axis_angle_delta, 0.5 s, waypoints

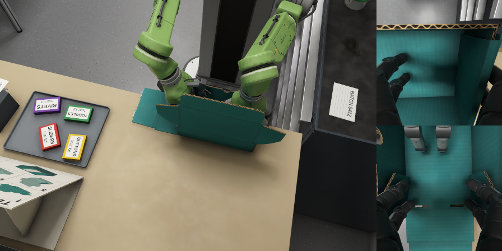R 502 -27 39, -1 42 -91, 100 2 1, 89, tips 18 -55 146, 18 50 147, -18 51 147, -18 -52 146. L 489 122 19, 0 4 -100, 1 100 4, 100, tips 18 58 147, 18 -58 146, -18 -58 146, -18 58 147. Base. Camera 965 71 841, -45 -11 -88, -27 96 2

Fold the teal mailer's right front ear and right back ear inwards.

right position: 0.3 -2.6 0.9; rotation: 0.33 0.36 -0.87 0.2; gripper: 9.8; thumb: 0.0 0.1 0.0; index: 0.0 1.0 -0.2; middle: 0.0 0.0 0.0; ring: 0.0 0.0 0.0
left position: -0.1 0.1 -0.7; rotation: 0.99 0.08 0.12 1.8; gripper: 8.4; thumb: 0.0 0.0 0.0; index: 0.0 0.5 0.2; middle: 0.0 0.2 0.0; ring: 0.0 0.0 0.0
base: 0.0 0.0 0.0
